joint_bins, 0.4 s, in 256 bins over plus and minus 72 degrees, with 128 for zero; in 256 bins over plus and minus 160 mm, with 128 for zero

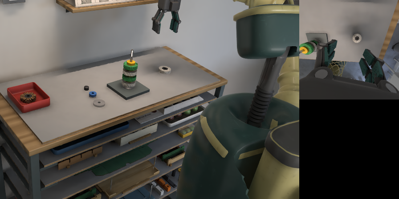R joints 130 33 70 87 -57 -95 50, 759 -129 235, 0 1 -100, 0 -100 -1, 76. Torso joints 455. Camera -475 659 756, 73 -45 -52, -46 -88 12

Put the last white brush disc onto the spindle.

124 134 125 131 123 132 124 174 129
